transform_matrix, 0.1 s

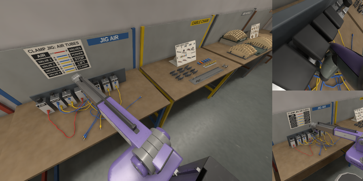R 809 50 89, 5 39 -92, -17 -90 -39, 0, tips 17 37 103, 19 59 105, 7 32 70, -8 29 64, -17 31 57. Base. Camera 16 119 838, 51 -45 -73, -66 -75 0
matrix: 0.984 -0.171 0.047 0.809 -0.176 -0.903 0.392 0.050 -0.025 -0.394 -0.919 0.089; gripper: 0.000; thumb: 0.017 0.037 0.103; index: 0.019 0.059 0.105; middle: 0.007 0.032 0.070; ring: -0.008 0.029 0.064; little: -0.017 0.031 0.057
base: 0.000 0.000 0.000

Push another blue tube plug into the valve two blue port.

matrix: 0.987 -0.146 0.073 0.812 -0.163 -0.908 0.386 0.049 0.010 -0.393 -0.920 0.089; thumb: 0.018 0.050 0.094; index: 0.023 0.042 0.092; ring: -0.008 0.029 0.063; little: -0.017 0.031 0.058
